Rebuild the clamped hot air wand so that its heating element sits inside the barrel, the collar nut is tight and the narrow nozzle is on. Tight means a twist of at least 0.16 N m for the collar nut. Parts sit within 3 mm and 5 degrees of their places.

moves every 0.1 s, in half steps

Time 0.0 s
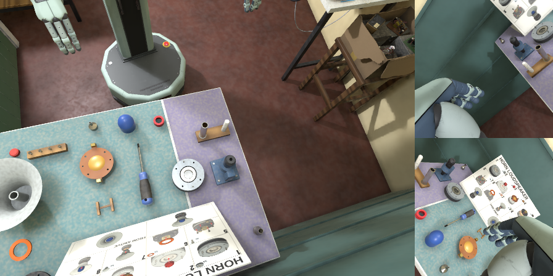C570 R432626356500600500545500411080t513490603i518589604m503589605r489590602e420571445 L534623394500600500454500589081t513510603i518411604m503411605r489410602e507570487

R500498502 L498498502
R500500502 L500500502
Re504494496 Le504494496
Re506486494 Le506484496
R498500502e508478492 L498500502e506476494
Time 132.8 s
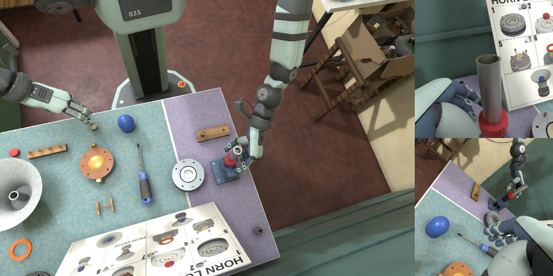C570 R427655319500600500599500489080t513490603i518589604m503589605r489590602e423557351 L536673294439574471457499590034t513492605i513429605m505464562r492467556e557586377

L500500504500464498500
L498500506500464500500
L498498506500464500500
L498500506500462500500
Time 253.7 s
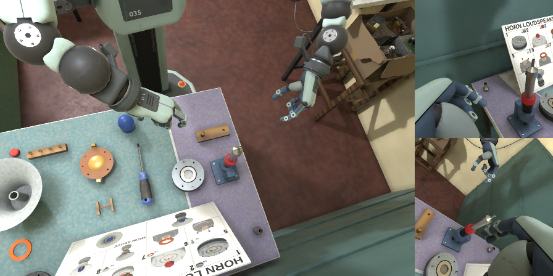C570 R486630305501600500600499491075t512495604i520584606m506583605r491534556e436556360 L564647324436575483475500597036t513494604i513428605m505463562r492466555e568573410

R445494513502504502500i500501500
R449498511502504500500t500498500i500502500m500503500
R455500509500504500500i500501500m500502500
R459498510t500498500i500502500m500502500
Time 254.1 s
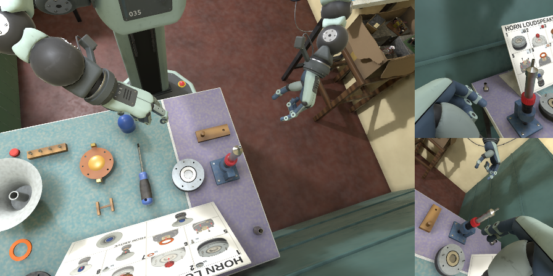C570 R476630307500600500599500488080t512493604i520586605m506585605r491534556e432553363 L564647324436575483475500597036t513494604i513428605m505463562r492466555e568573410

R461498510500502502500
R465498510t501498500i500501500m500502500
R471498508500502500500
R478498507i500503499m500502500
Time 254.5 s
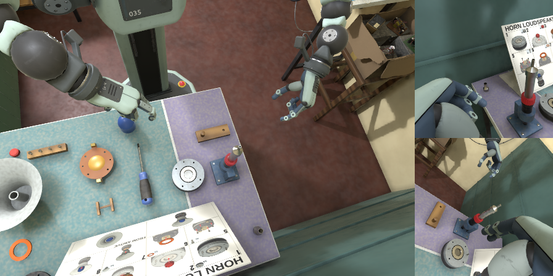C570 R470629308500600500599500487080t513491604i520587605m506587605r491534556e429552366 L564647324436575483475500597036t513494604i513428605m505463562r492466555e568573410

R484498503500502500500t500499500m500502500
R488500503t500498499m500502500
R492500502
Rt500499500i500501500
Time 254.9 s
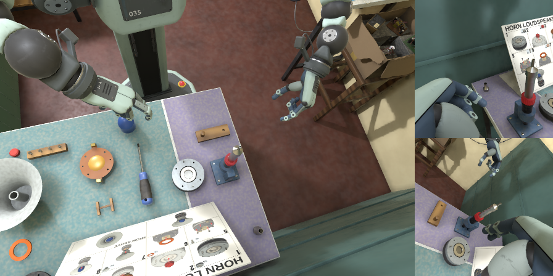C570 R468629308500600500599500487080t513489603i520589605m506589605r491534556e428552366 L564647324436575483475500597036t513494604i513428605m505463562r492466555e568573410

hold
hold
hold
hold
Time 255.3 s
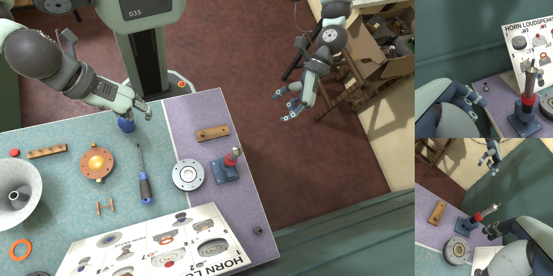C570 R468629308500600500599500487080t513489603i520588605m506589605r491534556e428552366 L564647324436575483475500597036t513494604i513428605m505463562r492466555e568573410

R498500502
hold
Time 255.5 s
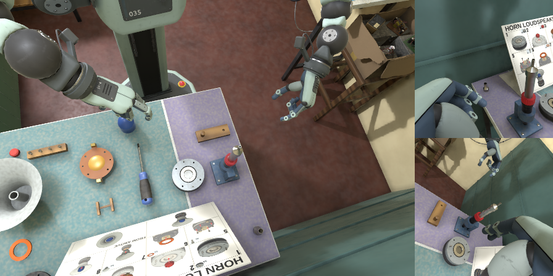C570 R468629308500600500599500487080t513489603i520588605m506589605r491534556e428552366 L564647324436575483475500597036t513494604i513428605m505463562r492466555e568573410

hold
hold
hold
hold
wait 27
done
